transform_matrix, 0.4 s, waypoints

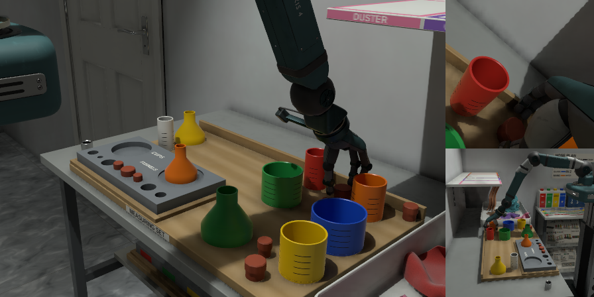R 693 -75 54, 0 0 -100, 99 -14 0, 48, tips 15 16 124, 21 78 125, 4 78 125. Base. Camera -62 -587 477, 61 71 -37, 76 -65 1
matrix: 0.137 0.991 -0.001 0.693 0.991 -0.137 -0.003 -0.075 -0.003 -0.001 -1.000 0.054; gripper: 0.048; thumb: 0.015 0.016 0.124; index: 0.021 0.078 0.125; middle: 0.004 0.078 0.125
base: 0.000 0.000 0.000

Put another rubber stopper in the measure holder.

matrix: 0.138 0.990 0.001 0.692 0.990 -0.138 -0.005 -0.075 -0.005 0.001 -1.000 0.049; gripper: 0.041; thumb: 0.015 0.022 0.124; index: 0.021 0.073 0.125; middle: 0.004 0.073 0.125
